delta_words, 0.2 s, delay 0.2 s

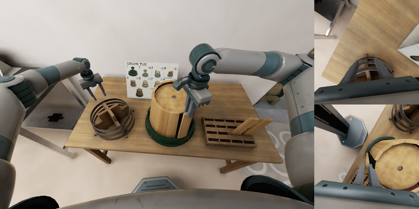R 143 448 302, 2 100 -6, -31 6 95, 14. L -419 642 578, 3 100 -4, 79 0 61, 60. Base. Head -5 52. Camera 785, 0 79 62, 100 0 0

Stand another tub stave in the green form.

R left 2 down 1 away 2 tipaway 0 close 14 L right 0 tipaway 0 B500500500
